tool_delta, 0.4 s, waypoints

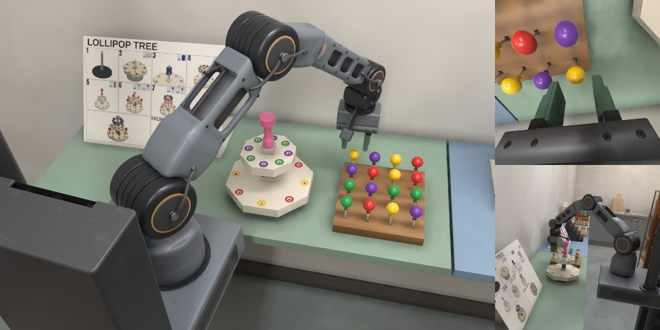R 215 783 938, -1 100 -1, -97 -1 25, 39. Base. Camera 894, -4 67 74, 100 6 0

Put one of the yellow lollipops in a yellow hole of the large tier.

R500499523501499500500 B500500500
